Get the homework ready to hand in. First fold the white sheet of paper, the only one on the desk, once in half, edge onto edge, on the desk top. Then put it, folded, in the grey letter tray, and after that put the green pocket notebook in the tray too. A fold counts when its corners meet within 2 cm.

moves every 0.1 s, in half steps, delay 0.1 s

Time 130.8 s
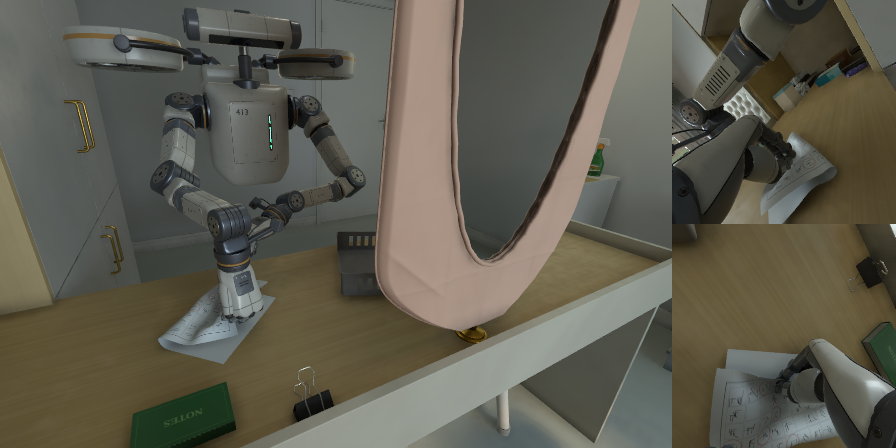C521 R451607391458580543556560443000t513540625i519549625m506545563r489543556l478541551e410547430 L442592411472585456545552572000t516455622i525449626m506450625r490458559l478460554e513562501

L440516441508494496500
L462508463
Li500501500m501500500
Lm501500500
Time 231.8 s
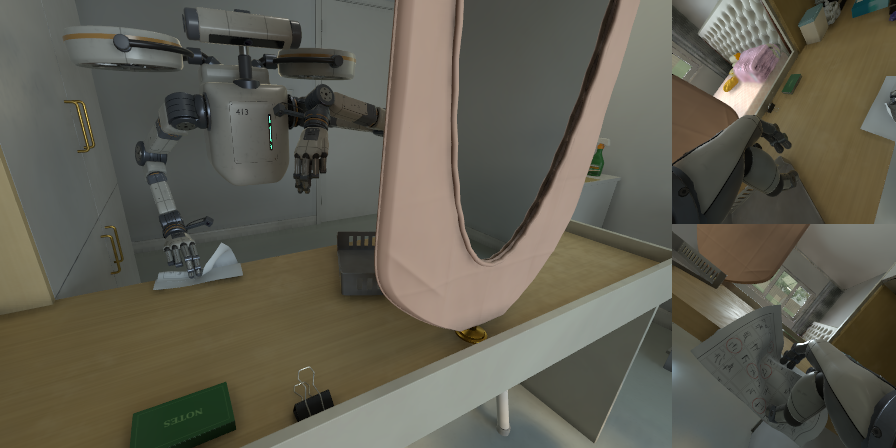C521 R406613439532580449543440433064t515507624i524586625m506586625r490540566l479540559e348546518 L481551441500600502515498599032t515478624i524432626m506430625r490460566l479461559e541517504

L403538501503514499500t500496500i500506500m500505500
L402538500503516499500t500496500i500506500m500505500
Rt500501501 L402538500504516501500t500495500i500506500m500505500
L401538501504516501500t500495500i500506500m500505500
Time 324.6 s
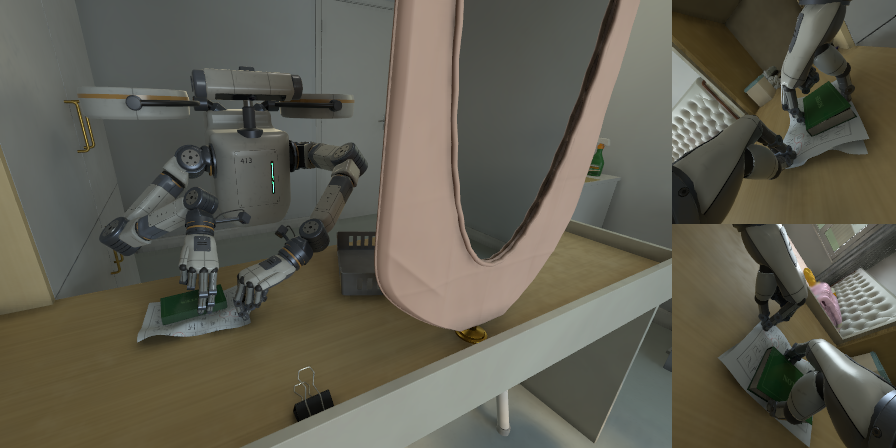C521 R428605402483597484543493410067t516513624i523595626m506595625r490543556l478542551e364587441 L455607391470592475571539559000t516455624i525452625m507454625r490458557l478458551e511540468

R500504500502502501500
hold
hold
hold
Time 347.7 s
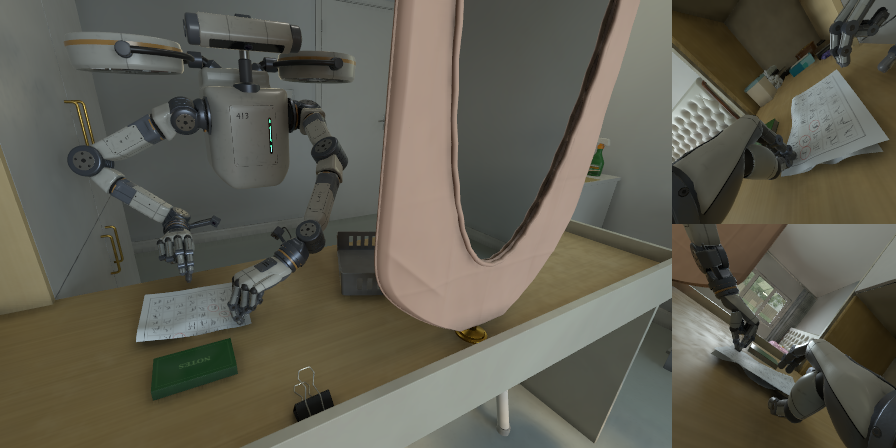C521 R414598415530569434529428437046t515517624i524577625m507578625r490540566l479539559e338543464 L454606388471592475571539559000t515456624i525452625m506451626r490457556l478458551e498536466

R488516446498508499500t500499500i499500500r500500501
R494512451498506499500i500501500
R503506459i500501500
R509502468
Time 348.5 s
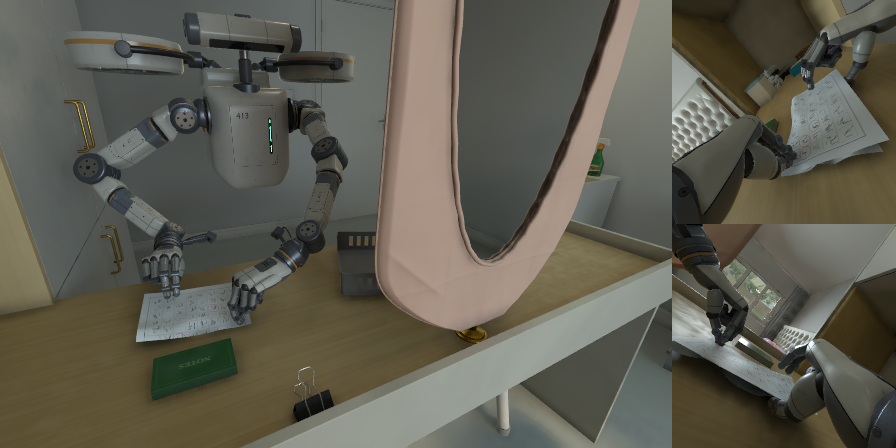C521 R414601397527567431525426437044t515517624i524576625m507576625r490540566l479540560e342548462 L454606388471592475571539559000t515456624i525452625m506451626r490457556l478458551e498536466

R526500505
R526498508
R521500509t500505500i500498500m500498500r500500499l500500499
R515502510i500495500m500496500l500499500
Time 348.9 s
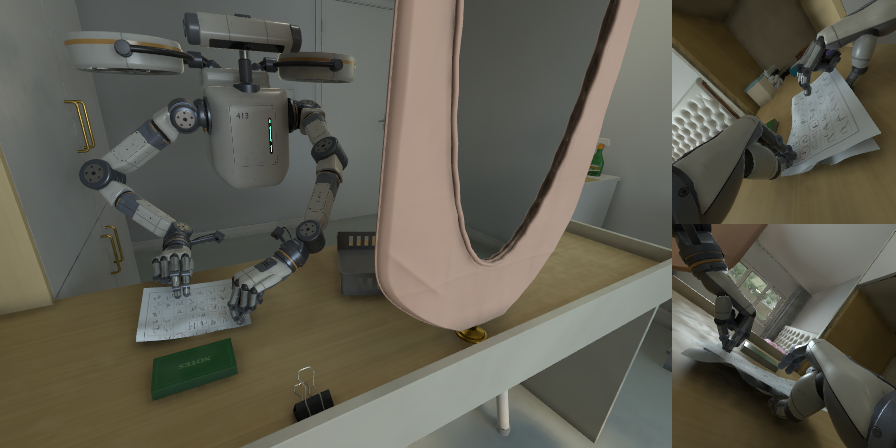C521 R420601398527567431525426437044t515517624i524576625m507576625r490540566l479540560e344552463 L454606388471592475571539559000t515456624i525452625m506451626r490457556l478458551e498536466

R511502509i500495500m500496500
R511502509i500499500m500499500
R512502511t500506499i500497499m500497499r500500499l500500499
R511502509t500504500i500495500m500496500r500500501l500501500
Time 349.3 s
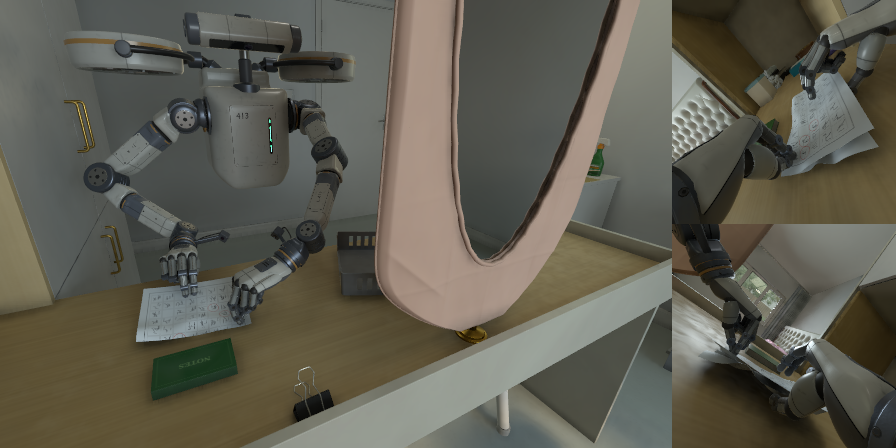C521 R423601400527567431525426437035t515522624i524572625m507572625r490540566l479539560e346554464 L454606388471592475571539559000t515456624i525452625m506451626r490457556l478458551e498536466

R506502506t500503500i500496500r500500501
R501504503t500502501i500496501m500497501l500500501
R499504502t500503500i500495500m500496500
R498502503t500504500i500495500m500495500
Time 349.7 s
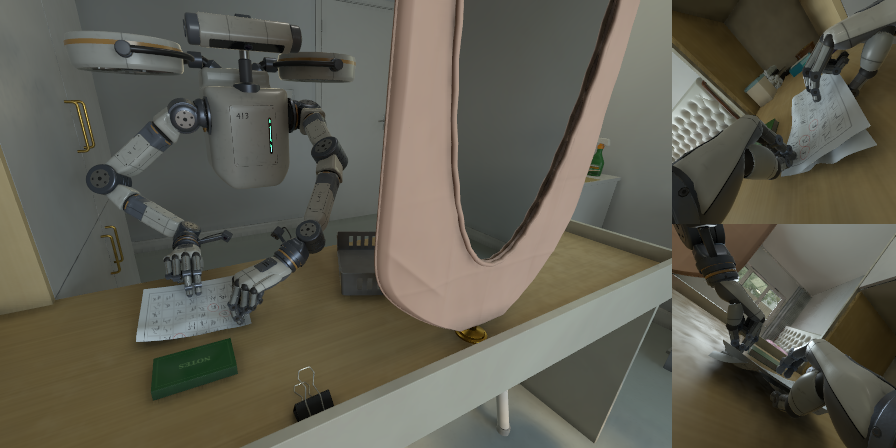C521 R424602401527567431525426437026t515526624i524567626m507568625r490540566l478539560e347556464 L454606388471592475571539559000t515456624i525452625m506451626r490457556l478458551e498536466

R498502503t500505500i500494500m500495500
R499504502i500495500m500496500
R499504504t500504500i500494500m500495500
R499504504t500505500i500494500m500495500
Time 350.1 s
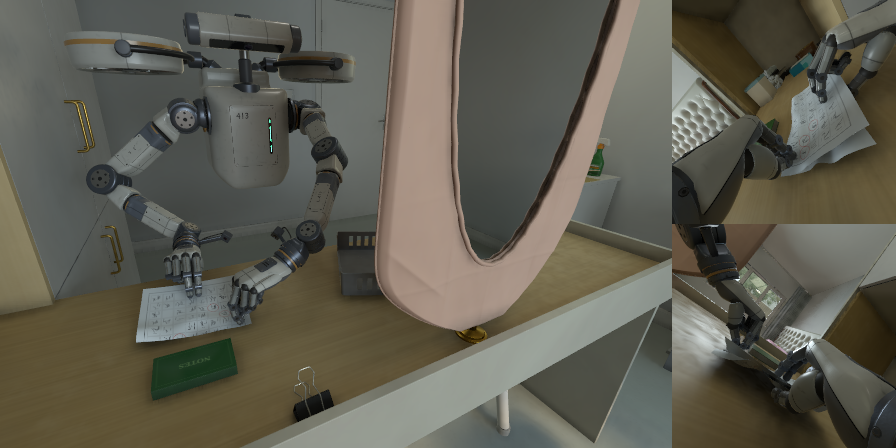C521 R424603402527567431525426437014t515531624i524559626m507562625r490540566l478539560e346556465 L454606388471592475571539559000t515456624i525452625m506451626r490457556l478458551e498536466

Ri500494500m500495500
R499502502t500505500i500494500m500495500
Rt500505500i500493499m500495500
R500500500t500505500i500493498m500495500
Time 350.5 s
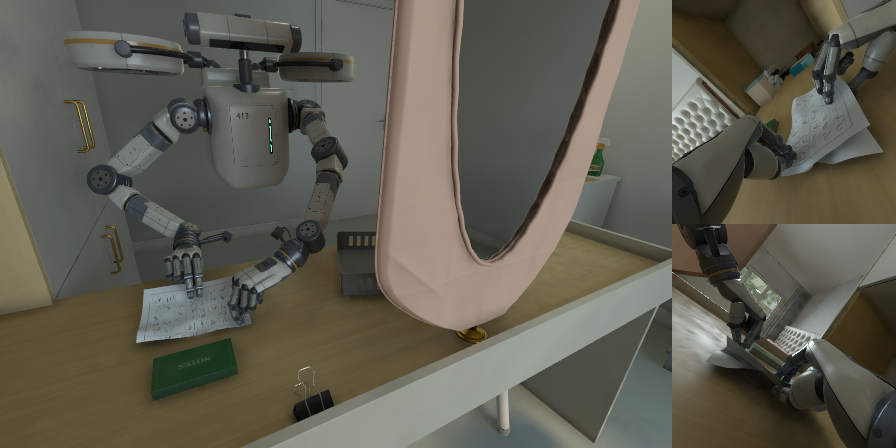C521 R423603403527567431525426437003t515536625i524553626m507555625r490540566l478539560e346556465 L454606388471592475571539559000t515456624i525452625m506451626r490457556l478458551e498536466

Rt500506500m500495500
Rt500508500m500494500
Rt500505498m500496499
Rt500511497i498496499m499496498r500500499l501500499
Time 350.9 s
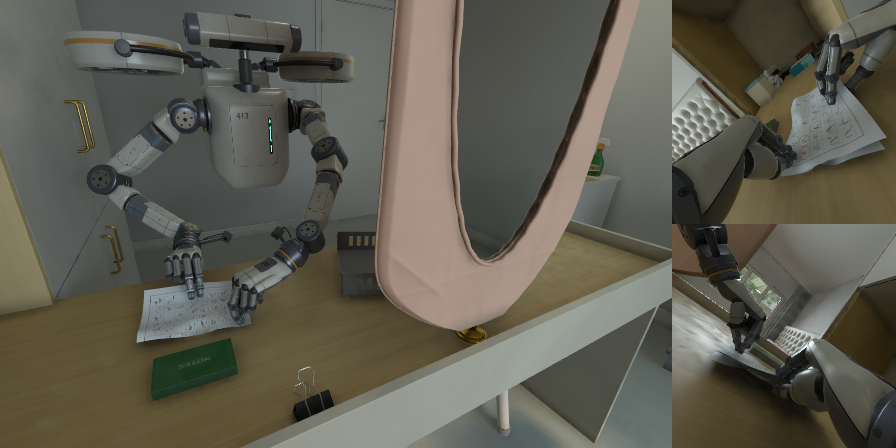C521 R423603403527567431525426437000t515537627i525551626m507552627r490540566l478539560e346556465 L454606388471592475571539559000t515456624i525452625m506451626r490457556l478458551e498536466

Rt501516495i497493498m499494496r500500497l501500497
Rt501519494i497492497m499493496
Rr500500497l501500497
Rr500500497l501500497
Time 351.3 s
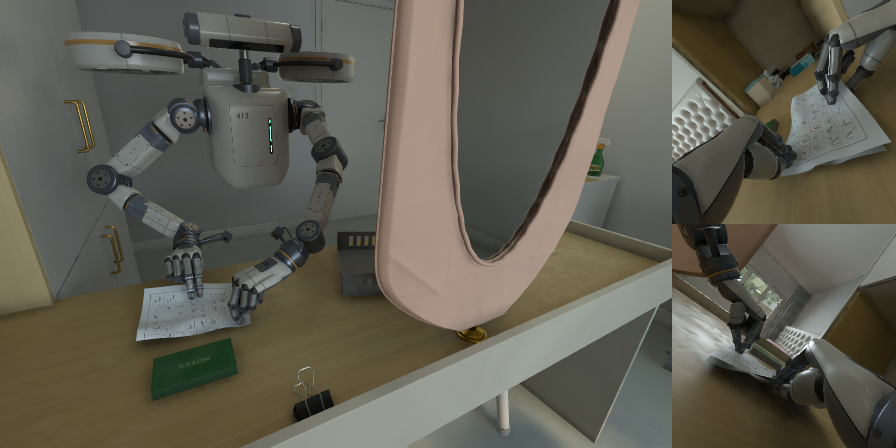C521 R423603403527567431525426437000t515537626i525550626m507552626r490540564l479539557e346556465 L454606388471592475571539559000t515456624i525452625m506451626r490457556l478458551e498536466

Rr500500497
Rr500500497l500500498
Rr500500497l500500498
Rl500500498
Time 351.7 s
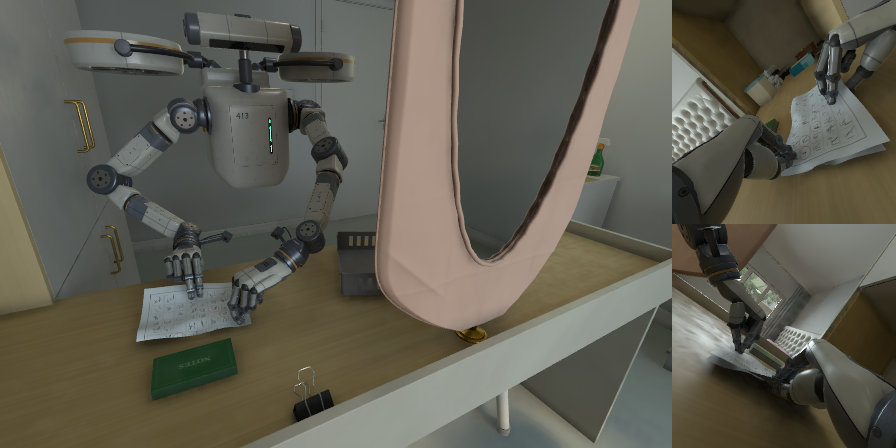C521 R423603402527567431525426437000t515537626i525550626m507552626r491540560l479539554e346556465 L454606388471592475571539559000t515456624i525452625m506451626r490457556l478458551e498536466

Rr500501498l500501498
hold
Rr499501498
Rr499501499l500501499
hold
Rr500502499l500501499
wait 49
L502494504
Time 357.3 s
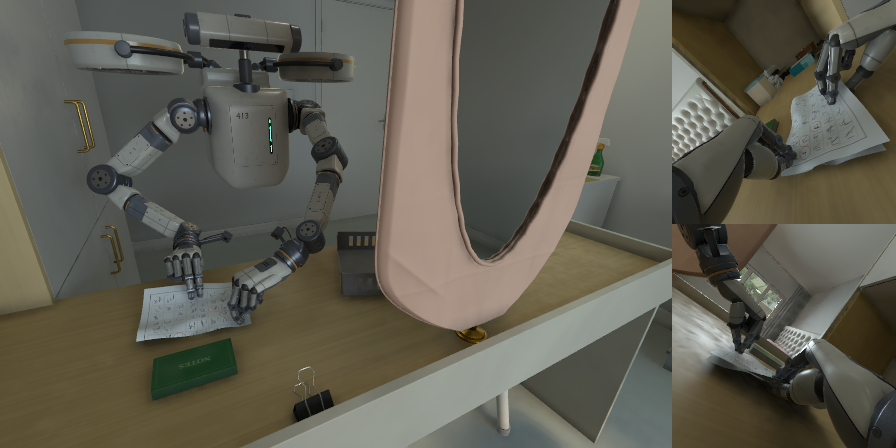C521 R423603402527567431525426437000t515537626i525550626m507552626r490543556l478541551e346556465 L454606388471592475571539559000t515456624i525452625m506451626r490457556l478458551e498536466

L504486505e523492505
L508474506e533486508
L512466511
L524446521500496500500
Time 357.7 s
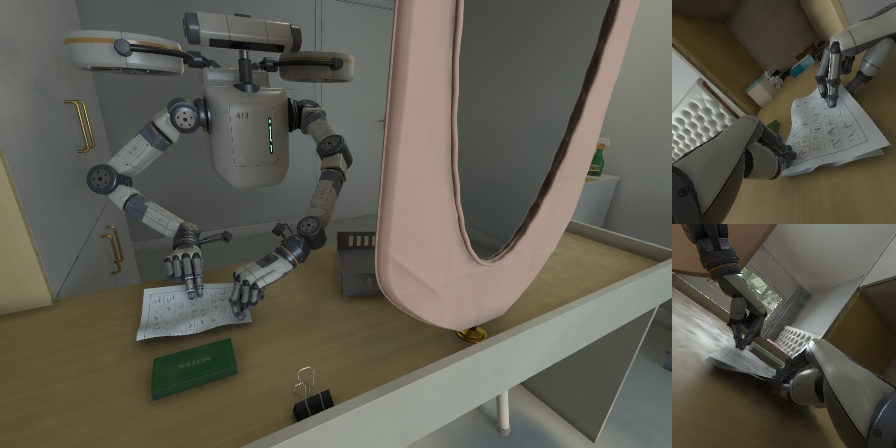C521 R423603402527567431525426437000t515537626i525550626m507552626r490543556l478541551e346556465 L454604389471592475571539559000t515456624i525452625m506451626r490457556l478458551e502534467

L537426534500492500500
R501490498e498492492 L544414541499490502500
R502478497e493488488 L547412545502490501500t500501501i499498501m500499499r500500501l501500501
R503466495e491484489 L550414548502490501500r500501504l501501504
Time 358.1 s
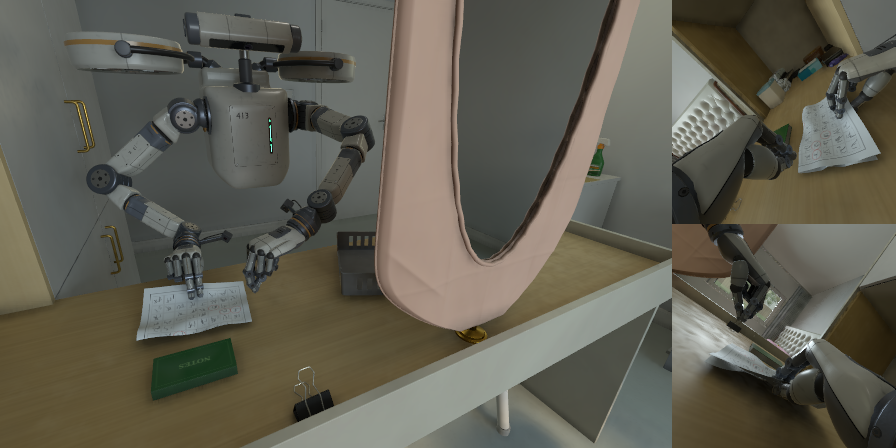C521 R424602402527567431525426437000t515537626i525550626m507552626r490543556l478541551e346555464 L462589395472592472568539562000t515456624i525452625m506451626r490457556l478458551e518521473

R504456493 L553418550502490501500t500501500r500502506l501502506
R513444494502496501500 L560426554502490501500t500499499r500502506l500502506
R526436498503492502500 L568436557503488499500i499501499r500501505
R542426502505486503500 L574452561503488499500t501498499i499502499m500502498
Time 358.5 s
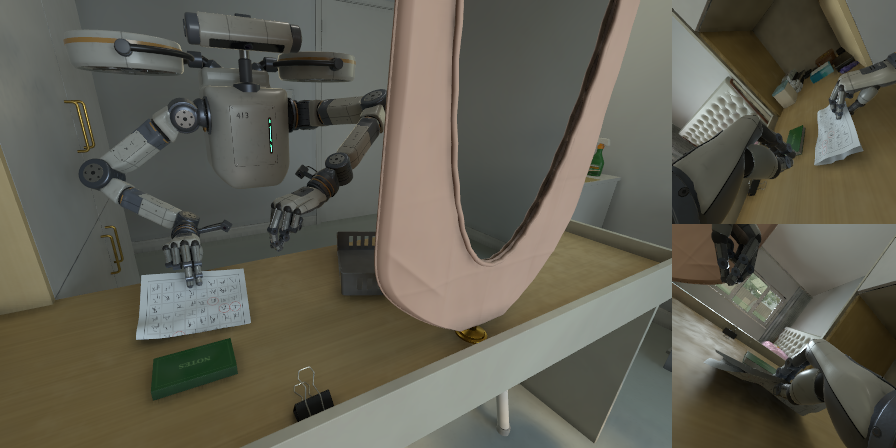C521 R425593401528568432526427437000t515537626i525550626m507552626r490543556l478541551e344551462 L474570406474592470562539568000t515457624i524449626m506449626r490459562l479461557e531504486

R557418504508480503500 L581464566503488499500t501497499m500503498r500500501
R567420511508478503500 L583474567504488498500t501496499r500500499l500500499
R569426515507476504500 L583480567504490498500r500499498l500499498
R570442518505476503500 L576486560503490499500r500500498
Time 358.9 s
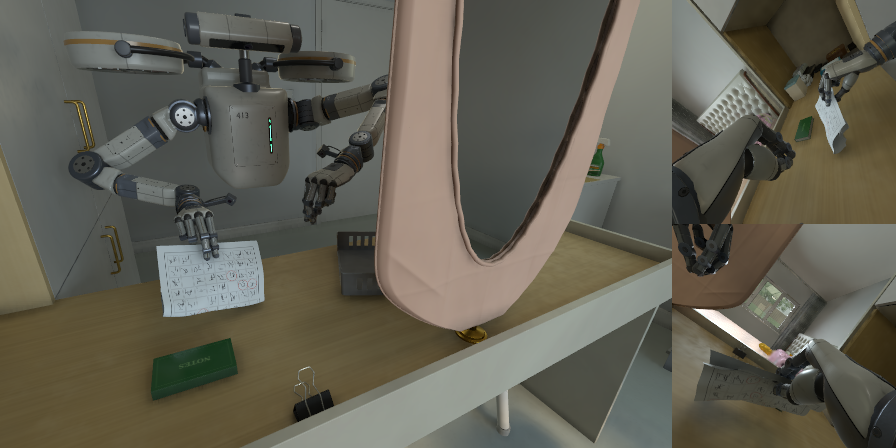C521 R437576403534572440536430438000t515537626i525550626m507552626r490543556l478541551e344547455 L491561420478592468555538574000t515456624i524449626m506449626r490460564l478461558e539494506

R566460520503478502500e532510466 L565488550503492499500t501498499m500502499r500499498e512496575
R565472521503478502500 L562488548504492498500e513516578
R574482525502476501500 L569486555504490498500e511532591
R586490533502472501500 L579484562503490499500t501497499e506546603
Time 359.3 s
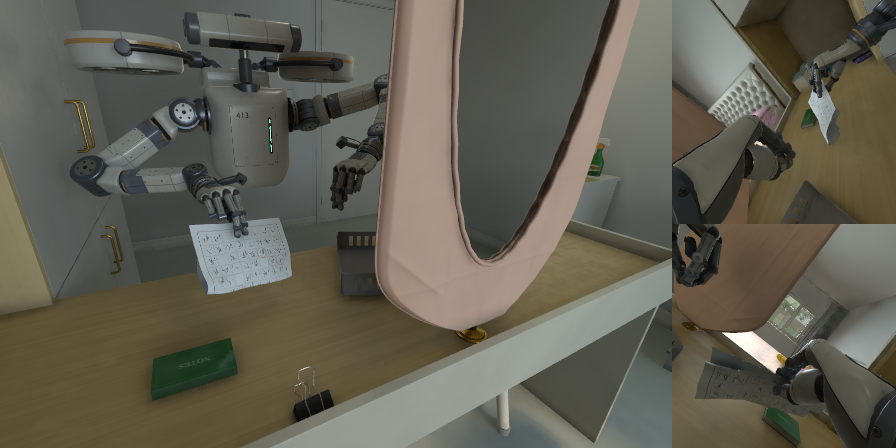C521 R450567407541575447547433442000t515537626i525550626m507552626r490543556l478541551e351549448 L504558431480593468550538578000t515456624i524449626m506449626r490459562l478460556e542493524

R591496536502472501500 L581484566504490498500l501500499e498558597
R596500537500470500500 L585486568506488499500r500500499e490572594
R596502540500470500500 L583492570506488499500m499502499
R598502541501470498500 L585496575507488497500
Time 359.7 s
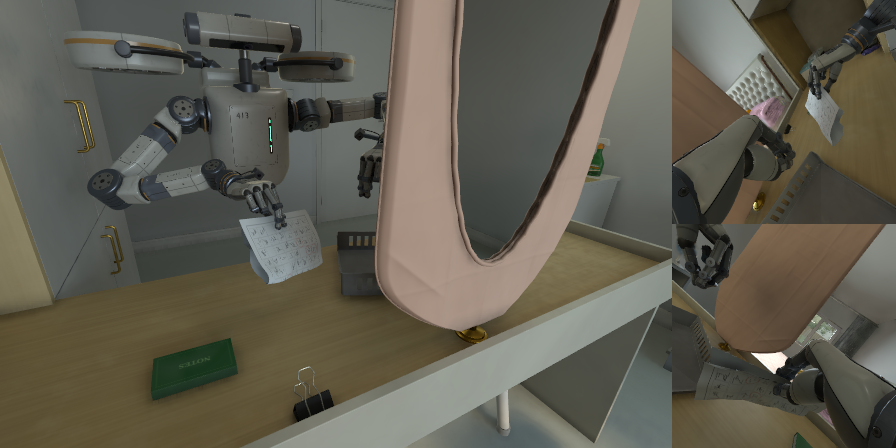C521 R473565415551576459560435454000t515537626i525550626m507552626r490543556l478541551e366556442 L523554446484593468543536583000t515456624i524449626m506449626r490459561l479460556e542506546

R596502540501470498500 L583498577507490497500e474556557
R596502537500470500500 L582504579507490497500e475534546
R597502538500470500500 L580508582507490497500e475520541
R597504538500470500500 L577508582507492497500t501498499e479516532
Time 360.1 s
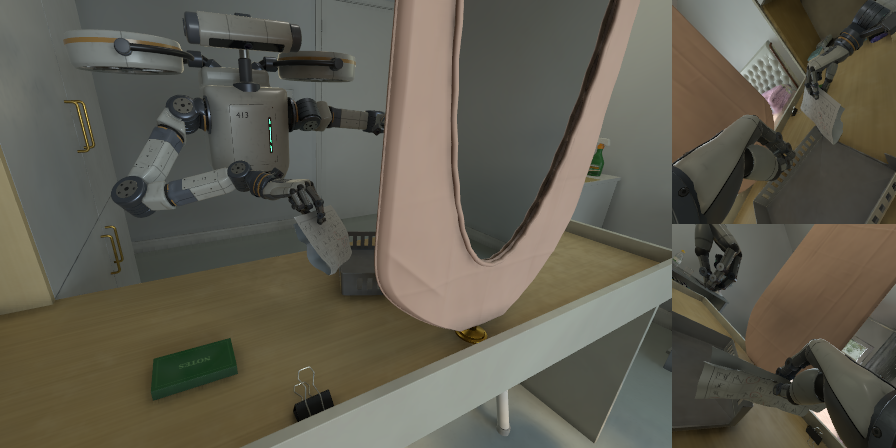C521 R492565424558576471568435466000t515537626i525550626m507552626r490543556l478541551e383558436 L539553461488594469536533587000t515456624i524449626m505449626r490459561l479460555e536519560

R597502538500470500500 L576510581508492498500e483516522
R596502537502470501500 L575510579508492498500e486518514
R596504537503470499500 L575510579507494497500
R597504535501472498500 L572512576507494497500
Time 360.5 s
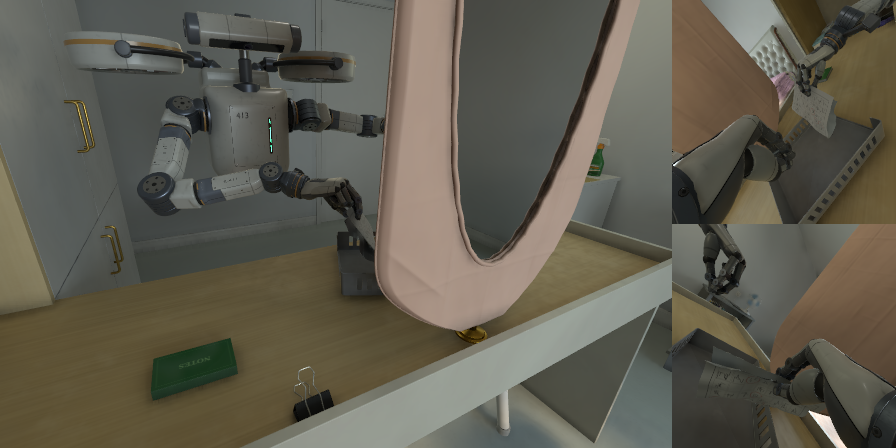C521 R517566434563577487575436485000t515537626i525550626m507552626r490543556l478541551e402553431 L558555481492596473529528591000t515456623i524449626m505449626r490459561l479460555e531524566

R597504535500472500500 L545508551
R594504536500472500500 L518502519503498499500
R559502520500482500500
R519500503
